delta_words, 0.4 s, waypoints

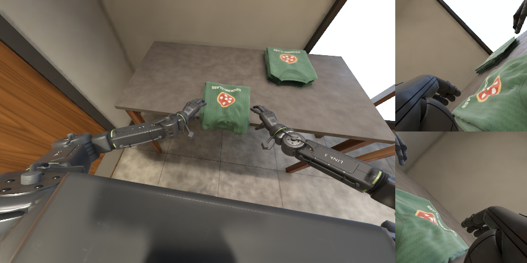R 272 514 369, -19 79 58, -24 -61 76, 81, tips 12 -10 103, 18 89 104, 3 90 105, -11 91 102, -23 86 87. L 10 515 410, 36 80 48, -48 60 -64, 81, tips 13 11 103, 17 -89 104, 3 -89 105, -11 -90 102, -23 -88 86. Base. Camera 586, 0 86 50, 100 0 0

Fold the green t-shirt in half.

R right 5 down 30 away 25 tipaway 3 ccw 6 tipleft 1t500500500i500499500m500500500r500499500l500502499 L right 5 down 30 away 25 tipaway 3 cw 7 tipright 3t500499500i500500500m500500500l500501500 B499499500
